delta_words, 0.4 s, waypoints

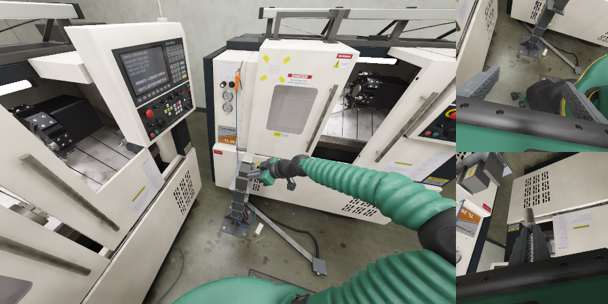R 112 553 451, -49 74 46, -52 17 -84, 7. L -397 531 -16, 33 77 55, 93 -15 -34, 110. Base. Head -12 42. Camera 1925, 0 67 74, 100 -1 0

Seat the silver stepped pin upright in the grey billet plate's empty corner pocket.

R left 2 up 1 near 2 close 7 L left 2 near 2 tipaway 0 B447467357
